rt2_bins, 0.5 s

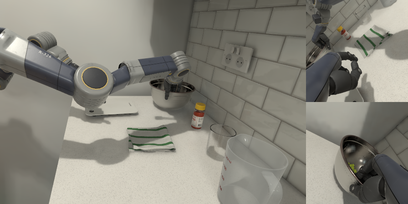R 662 -476 90, 23 11 -97, 87 43 26, 0, tips 17 40 124, 21 53 126, 3 50 124, -12 50 121, -27 52 109. L 382 -284 93, 8 -14 -99, -50 85 -16, 0, tips 33 -78 95, 29 -110 121, 5 -40 64, -10 -37 59, -22 -37 55. Camera -99 -787 371, 84 41 -36, 48 -87 11

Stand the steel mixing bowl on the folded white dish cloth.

0 117 125 151 141 105 128 255 128 128 128 128 128 128 128 128 128 128 128 128 128 128 128 128 128 128 128 128 128 255 128 128 128 128 128 128 128 128 128 128 128 128 128 128 128
